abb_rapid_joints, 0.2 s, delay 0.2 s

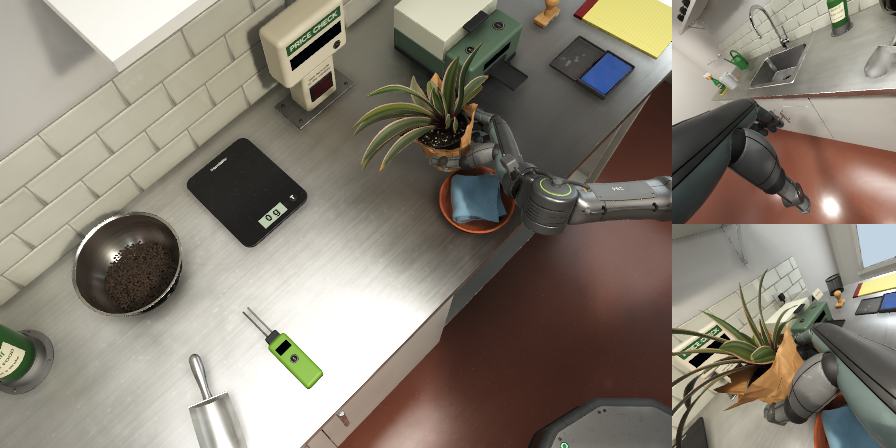R joints -5 30 110 -35 -77 145, 536 -630 1052, 83 -34 -44, -38 -93 1, 83, tips 18 6 148, 25 109 149, 5 104 150, -14 102 145, -32 104 130. L joints 36 15 99 11 -97 12, 729 265 1125, 0 0 -100, -100 0 0, 114, tips 18 13 147, 25 -124 148, 5 -124 149, -15 -125 145, -33 -123 122. Torso joints 940. Camera 655 -10 2009, 8 -42 -90, -100 -2 -8
T_ROB_R: MoveAbsJ [-5.1,29.8,110.3,-35.1,-76.8,144.7], vmax, fine, tool0;
T_ROB_R: g_MoveTo 82.6;
T_ROB_R: Set_thumb [17.5,6.1,148.1];
T_ROB_R: Set_index [24.7,109.1,149.2];
T_ROB_R: Set_middle [4.6,103.8,149.5];
T_ROB_R: Set_ring [-14.5,101.9,144.8];
T_ROB_R: Set_little [-32.5,103.9,130.0];
T_ROB_L: MoveAbsJ [35.8,14.7,99.4,11.2,-96.8,11.8], vmax, fine, tool0;
T_ROB_L: g_MoveTo 114.2;
T_ROB_L: Set_thumb [17.9,12.6,147.0];
T_ROB_L: Set_index [25.1,-124.1,148.4];
T_ROB_L: Set_middle [4.8,-124.5,149.1];
T_ROB_L: Set_ring [-14.9,-125.3,144.6];
T_ROB_L: Set_little [-33.4,-122.9,122.4];
Set_torso [940.5];

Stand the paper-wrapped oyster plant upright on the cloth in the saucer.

T_ROB_R: MoveAbsJ [-10.5,14.6,113.2,-57.7,-74.0,153.0], vmax, fine, tool0;
T_ROB_R: g_MoveTo 67.1;
T_ROB_R: Set_thumb [19.5,25.3,147.5];
T_ROB_R: Set_index [24.8,98.8,149.7];
T_ROB_R: Set_middle [4.8,94.8,148.5];
T_ROB_R: Set_ring [-14.5,102.1,144.8];
